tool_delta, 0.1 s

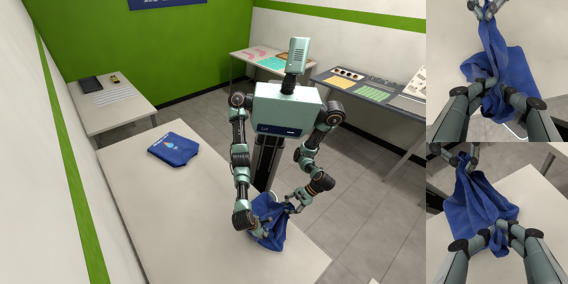R 237 924 417, 52 82 23, 21 14 -97, 0, tips 0 -7 143, 12 7 145, -12 7 145. L 375 922 519, -56 82 -13, -41 -14 90, 0, tips 0 7 143, 12 -8 145, -12 -9 146. Base. Camera 1895, 0 67 75, 100 0 0

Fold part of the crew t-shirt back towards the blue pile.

R500500503t500509496i500492497m500492497 L498499502t500491496i500506497m500509496 B500500500
